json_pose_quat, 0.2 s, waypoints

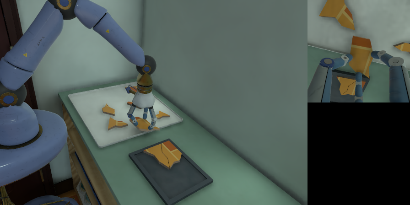R 506 -117 60, 0 0 -100, 97 -24 0, 59, tips 0 -26 147, 37 21 147, -38 22 147. Base. Camera 83 -787 616, 50 71 -50, 84 -54 8
{"arm": {"position": [0.506, -0.117, 0.060], "rotation": [0.001, -0.788, -0.615, 0.001], "gripper": 0.059, "thumb": [0.000, -0.026, 0.147], "index": [0.037, 0.021, 0.147], "middle": [-0.038, 0.022, 0.147]}, "base": [0.000, 0.000, 0.000]}

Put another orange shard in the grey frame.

{"arm": {"position": [0.486, -0.165, 0.061], "rotation": [0.001, -0.793, -0.610, 0.001], "gripper": 0.044, "thumb": [0.000, -0.010, 0.140], "index": [0.014, 0.008, 0.140], "middle": [-0.017, 0.010, 0.141]}}
